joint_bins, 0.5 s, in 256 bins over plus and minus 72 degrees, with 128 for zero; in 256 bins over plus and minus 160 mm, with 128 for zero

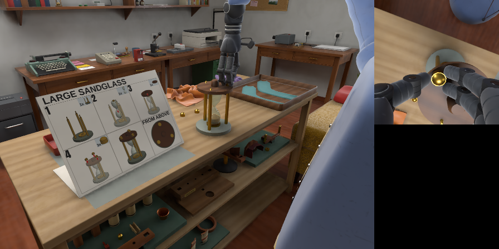R joints 146 42 -123 123 -76 37 59, 595 -236 214, 0 0 -100, -25 97 0, 20, tips 0 -22 176, 15 21 177, -15 21 177. Torso joints 439. Base. Camera 25 578 493, 63 -64 -44, -71 -70 -1

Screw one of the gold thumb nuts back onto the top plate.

130 127 127 126 128 130 89 40 128 127 129 128 129 128 128 129 128 129 128 128 128
